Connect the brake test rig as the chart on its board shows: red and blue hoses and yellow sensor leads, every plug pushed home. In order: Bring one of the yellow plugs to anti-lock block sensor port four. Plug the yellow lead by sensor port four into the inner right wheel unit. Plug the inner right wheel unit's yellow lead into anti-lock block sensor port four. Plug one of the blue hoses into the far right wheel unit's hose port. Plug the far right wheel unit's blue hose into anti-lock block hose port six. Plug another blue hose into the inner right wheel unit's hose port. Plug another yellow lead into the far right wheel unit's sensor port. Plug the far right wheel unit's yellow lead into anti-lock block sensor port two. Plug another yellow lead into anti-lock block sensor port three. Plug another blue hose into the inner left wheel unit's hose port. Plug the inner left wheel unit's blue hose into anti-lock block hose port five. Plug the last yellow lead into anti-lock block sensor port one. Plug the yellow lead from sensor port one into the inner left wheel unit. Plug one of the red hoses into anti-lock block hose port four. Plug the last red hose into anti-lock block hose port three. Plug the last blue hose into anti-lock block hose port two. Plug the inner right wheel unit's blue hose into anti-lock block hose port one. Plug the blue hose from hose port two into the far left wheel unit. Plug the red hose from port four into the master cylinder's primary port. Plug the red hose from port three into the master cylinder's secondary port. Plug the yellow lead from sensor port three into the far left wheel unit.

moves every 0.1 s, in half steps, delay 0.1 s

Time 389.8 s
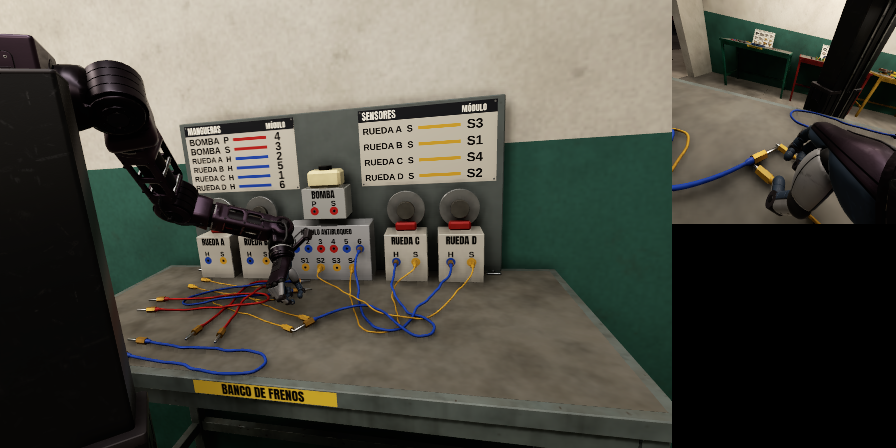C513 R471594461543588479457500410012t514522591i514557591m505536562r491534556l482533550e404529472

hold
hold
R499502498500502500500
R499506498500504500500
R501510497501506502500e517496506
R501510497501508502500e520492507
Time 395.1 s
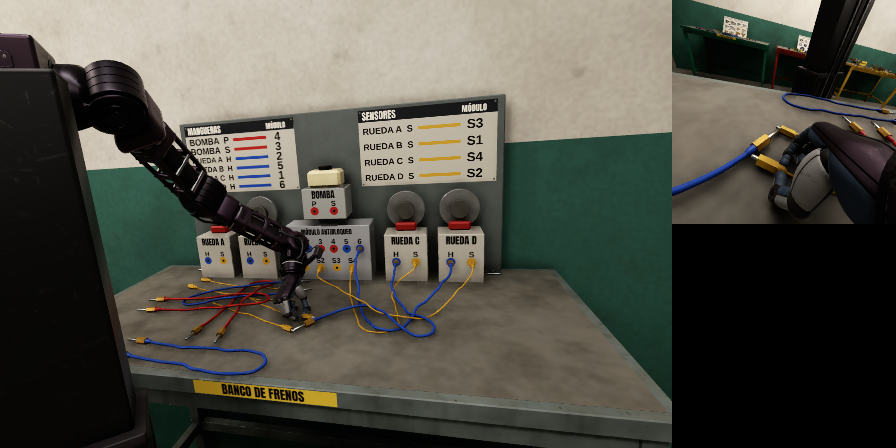C513 R472605460538588473442500419001t515527590i516544591m506536554r492534550l482533545e421528472

hold
R497500499
hold
hold
R499498498
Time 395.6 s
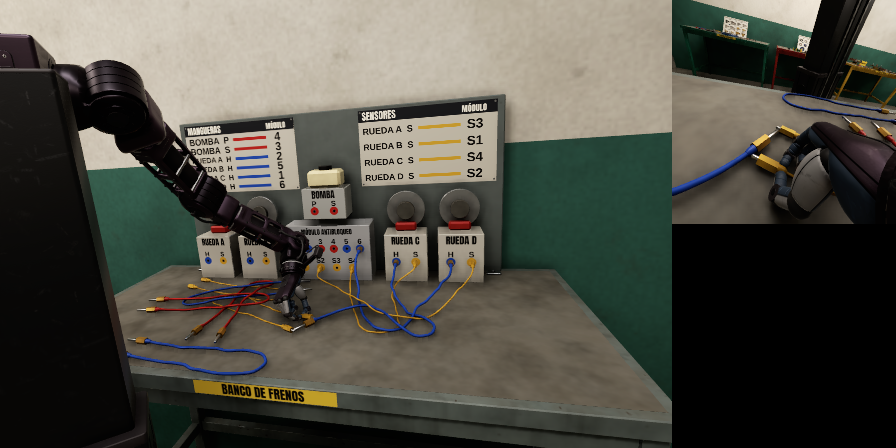C513 R472605460538588473441500419001t515527590i516544591m505537553r492535548l482534543e421528473

hold
R497498499
R497496499
R497494499
R497494499
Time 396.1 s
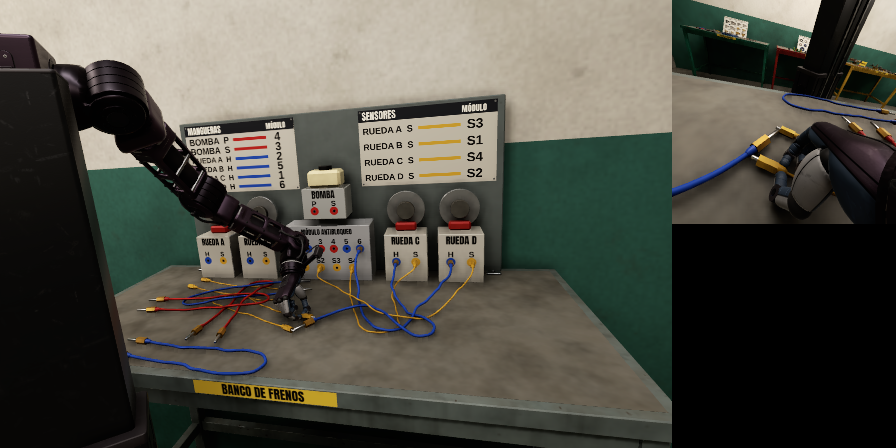C513 R472605460538588473442500419001t514527590i516544591m505537553r492535548l482534543e420527473

R497494499
R497494499
R497492499
R497490499500498500500
R498488501500492500500
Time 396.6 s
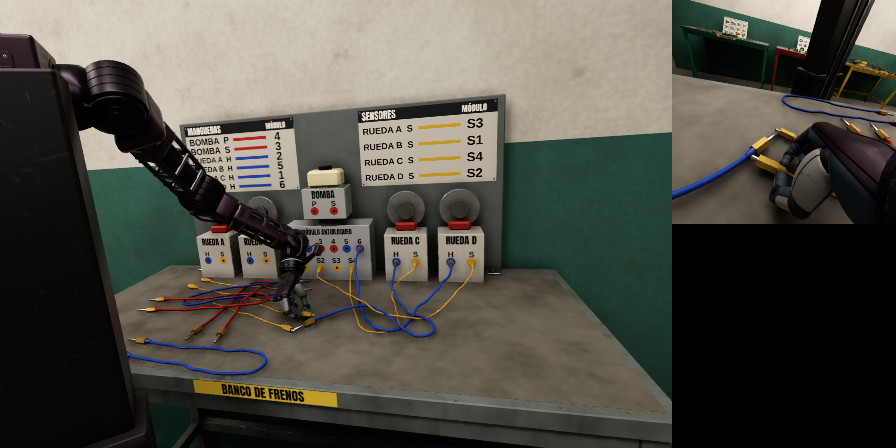C513 R472604460538588473441500419001t514527590i516544591m505537553r492535548l482534543e419527473

R500486504500484500500
R503482507500476500500
R503480507501468502500
R506478509501464502500
R506478510501462502500
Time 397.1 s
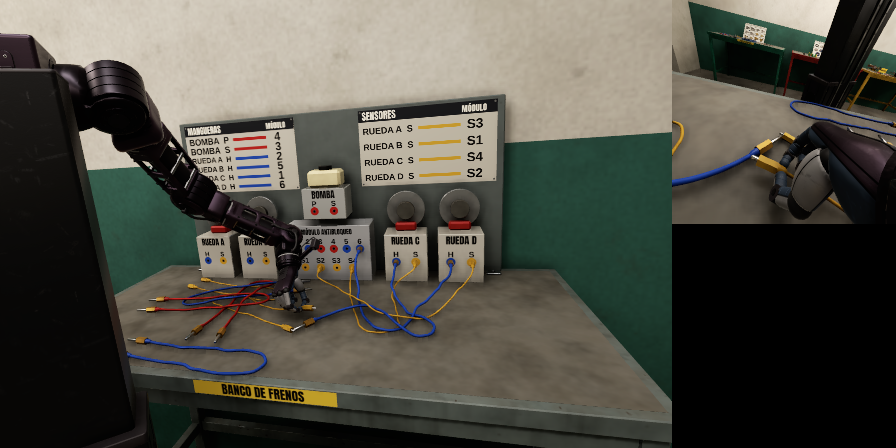C513 R473600462541589479455500411001t514527590i516544591m505537553r492535548l482534543e413526475

R506478510500462500500t503512494i502489493r500501499l500501499e462490507
R507480512500462500500
R507482512500464500500
R508486514501464502500
R509488516500464500500
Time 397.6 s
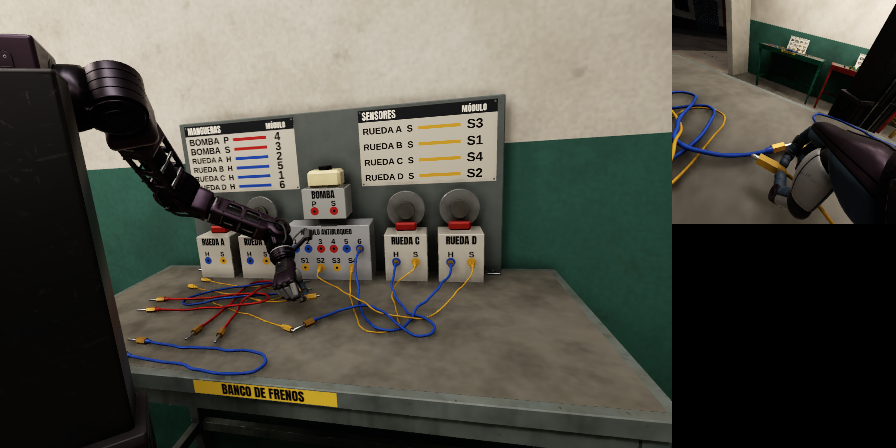C513 R475595465544589494486500401001t515527590i516544591m505537553r492535547l482535543e403524476

R510488515500462500500
R510490515502462499500
R510490515502464499500
R511492517499464498500e485496500
R512492519499464498500e487494501
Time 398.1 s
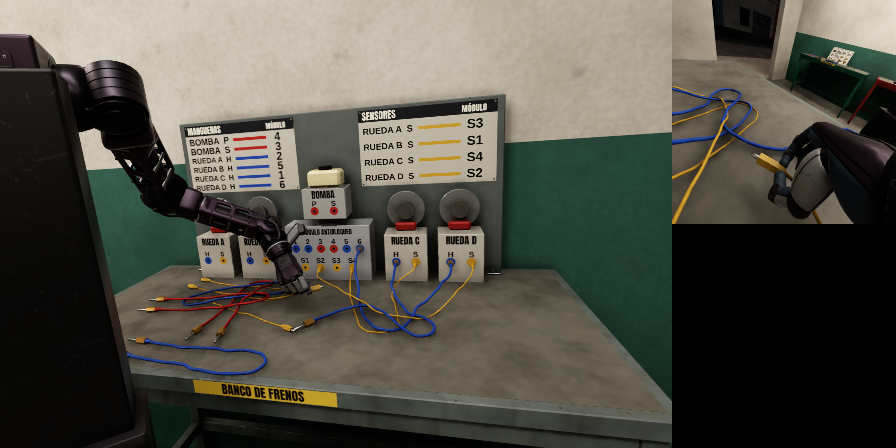C513 R478593470543590509519501402001t515527590i516544591m505537553r492535547l482535543e396524475

R513492521500464500500
R511492521500462500500
R513492523500462500500
R513494523502464499500
R514498524502464499500
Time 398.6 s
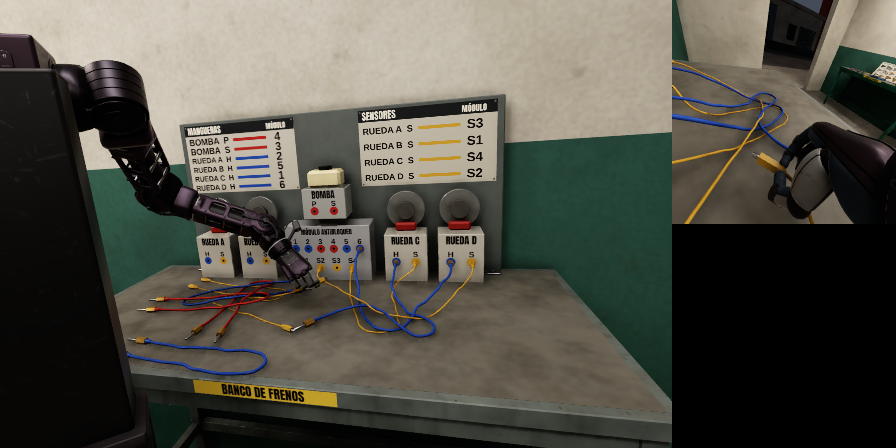C513 R481591476538590522550500413001t515527590i516544591m505537553r492535547l482535543e394522475

R512500525500462500500
R512498525501462502500
R512498525503464503500
R513500527503464503500
R512502530501464502500
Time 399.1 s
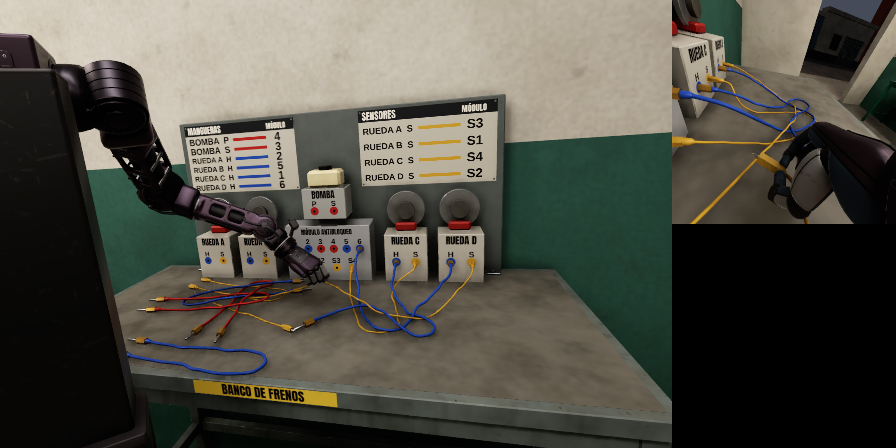C513 R485591483528590534574502433001t515527590i516544591m505537553r492535547l482535543e395522476

R512506534501462502500
R512508536503462503500
R513508538503462503500
R515510542503462503500
R517516547503470503500
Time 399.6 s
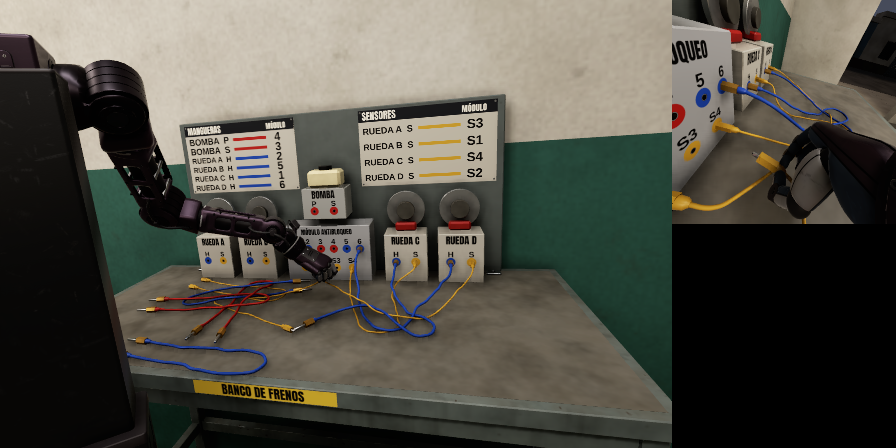C513 R488593492514590542591504460001t516527590i516544591m505537553r492535547l482535543e398532468

R518520551502480504500
R515520548502488504500
R512518540501492502500
R505510524
hold
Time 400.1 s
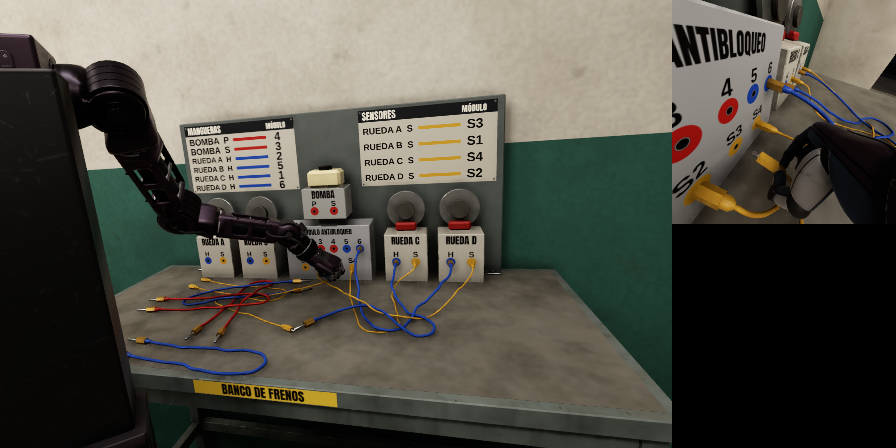C513 R493598504505590544597507476001t516527590i516543591m505537553r492535547l482535543e408535466

hold
hold
hold
hold
R500500500
R502500504
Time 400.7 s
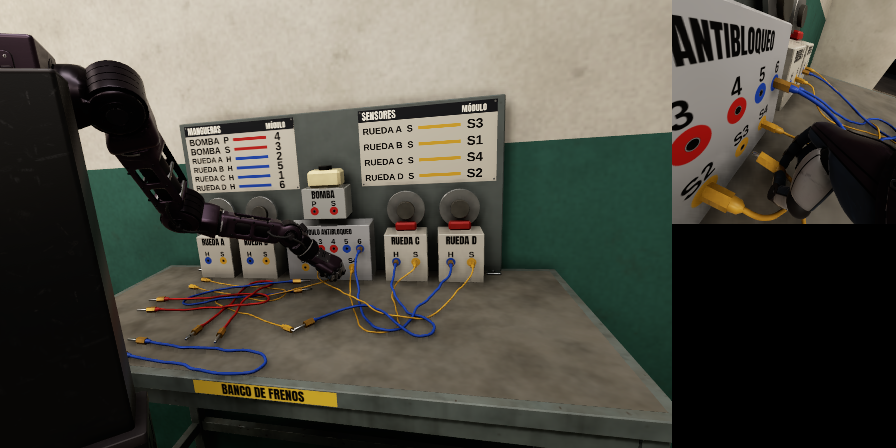C513 R493598505504589544597507477001t516527590i516543591m505537553r492535547l482535543e409534467

R502500504
R502500506
R502500504
R502500504
R502498504
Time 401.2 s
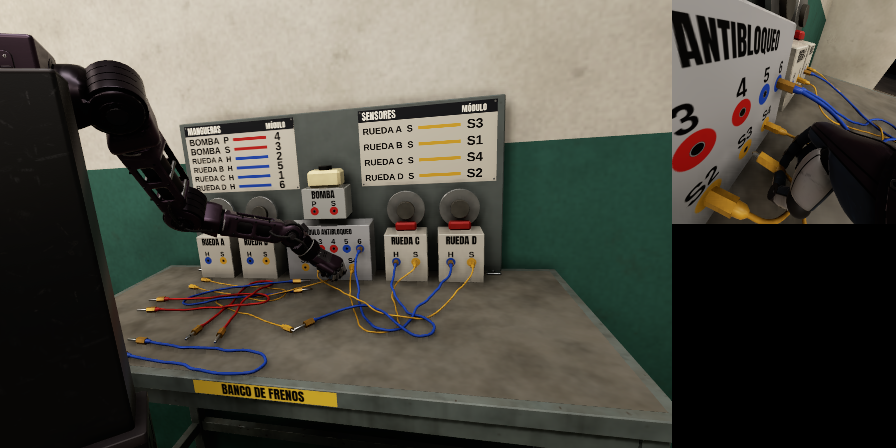C513 R494598506504589544597507477001t516527590i516543591m505537553r492535547l482535543e411534467

R502498506
R502500506
R502500504
R501498502
R499498503
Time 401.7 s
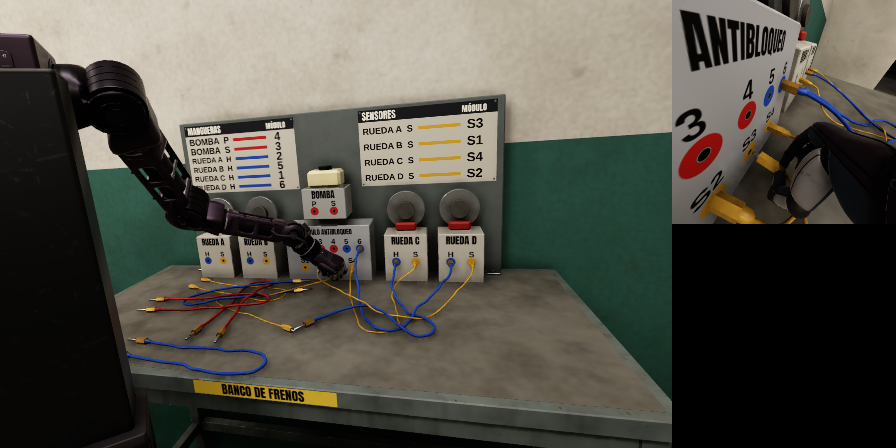C513 R494599508504589544597507477001t516527590i516543591m505537553r492535547l482535543e412533468

R499498503
R499500503
hold
hold
R500498500t501510495i502491494r499501500
